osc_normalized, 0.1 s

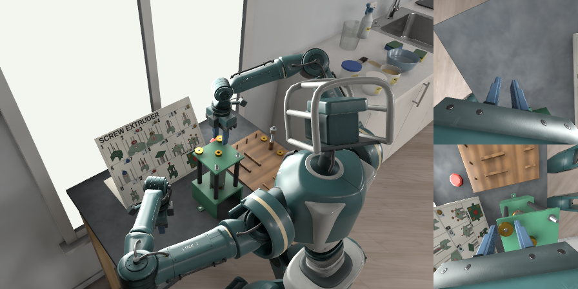R 427 21 253, 0 0 -100, -100 -2 0, 38. L 352 340 85, 1 0 -100, 84 -54 1, 22. Base. Camera -268 654 1090, 55 -49 -68, -65 -76 2

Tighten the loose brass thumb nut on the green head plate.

[0.000, 0.000, 0.000, 0.005, 0.011, 0.292, 0.31, 0.000, 0.000, 0.000, 0.000, 0.000, 0.000, 0.60, 0.000, 0.000, 0.000]
